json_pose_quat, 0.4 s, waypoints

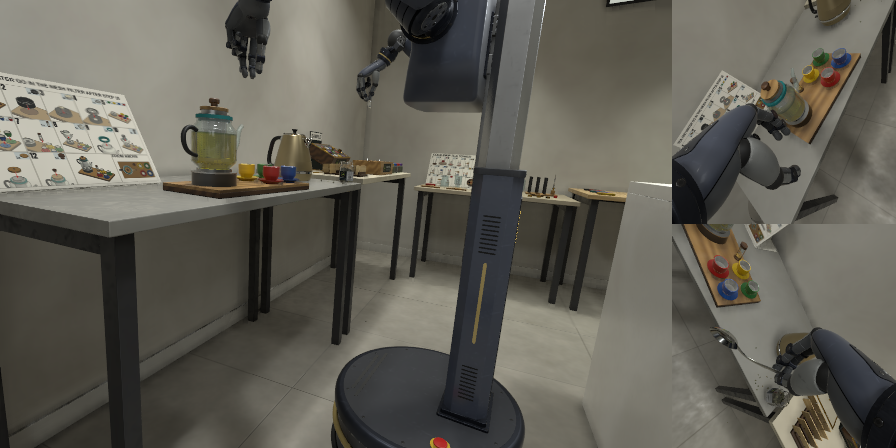R 398 -338 1143, 3 -20 -98, 85 51 -8, 0, tips 14 42 125, 24 53 125, 6 54 125, -10 43 56, -22 42 51. L 383 345 1096, 0 0 -100, -86 51 0, 46, tips 15 -16 124, 24 -77 125, 6 -78 126, -10 -40 66, -22 -39 60. Base. Camera -167 1010 931, 43 -88 -19, -89 -45 7
{"right": {"position": [0.398, -0.338, 1.143], "rotation": [0.061, 0.486, 0.868, -0.080], "gripper": 0.000, "thumb": [0.014, 0.042, 0.125], "index": [0.024, 0.053, 0.125], "middle": [0.006, 0.054, 0.125], "ring": [-0.010, 0.043, 0.056], "little": [-0.022, 0.042, 0.051]}, "left": {"position": [0.383, 0.345, 1.096], "rotation": [0.001, 0.494, -0.869, -0.001], "gripper": 0.046, "thumb": [0.015, -0.016, 0.124], "index": [0.024, -0.077, 0.125], "middle": [0.006, -0.078, 0.126], "ring": [-0.010, -0.040, 0.066], "little": [-0.022, -0.039, 0.060]}, "base": [0.000, 0.000, 0.000]}

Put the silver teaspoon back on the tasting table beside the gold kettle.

{"right": {"position": [0.397, -0.339, 1.143], "rotation": [0.063, 0.486, 0.868, -0.081], "thumb": [0.015, 0.056, 0.119], "index": [0.021, 0.045, 0.121], "middle": [0.005, 0.047, 0.122], "little": [-0.021, 0.042, 0.051]}, "left": {"position": [0.383, 0.343, 1.096], "rotation": [0.001, 0.493, -0.870, 0.001], "little": [-0.021, -0.039, 0.060]}, "base": [0.000, 0.000, -0.178]}
